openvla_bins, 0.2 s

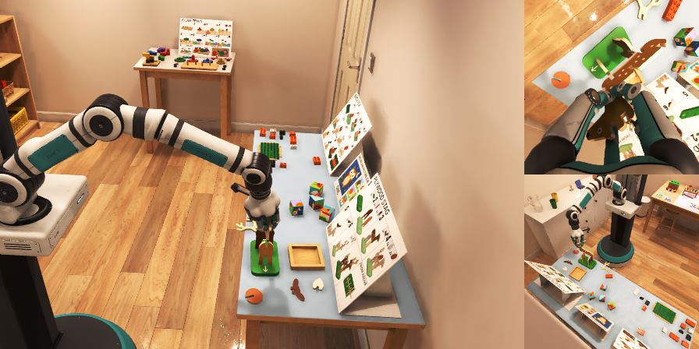R 12 153 1363, 11 67 73, 99 -11 -5, 11, tips 0 -4 145, 14 -4 147, 9 16 152, -9 16 152, -14 -4 147. Base. Camera 1048, 5 -85 -52

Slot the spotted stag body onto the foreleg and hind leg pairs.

128 133 130 129 129 129 0 128 128 128 128 128 128 128 128 128 128 128 128 128 128 128 128 128 128
